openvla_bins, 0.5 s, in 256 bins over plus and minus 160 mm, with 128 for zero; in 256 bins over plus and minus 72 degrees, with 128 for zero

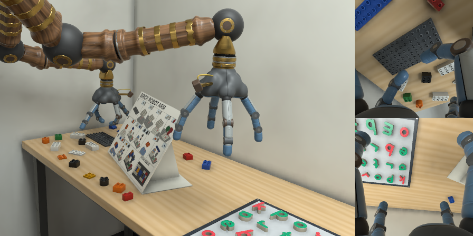R 109 46 932, -5 97 25, -9 -26 96, 195, tips 0 -110 179, 109 0 179, 0 109 179, -109 0 179. L -331 28 1648, -4 96 26, 81 19 -55, 40, tips 0 30 163, 146 0 158, 0 -30 163, -145 0 158. Base. Camera 540, 5 -97 -25

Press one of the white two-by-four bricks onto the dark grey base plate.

128 128 128 128 128 128 255 128 128 128 128 128 128 128 128 128 128 128 128 95 154 59 131 77 115 52 128 128 128 128 128 128 128 128 128 128 128 128 128 128 128
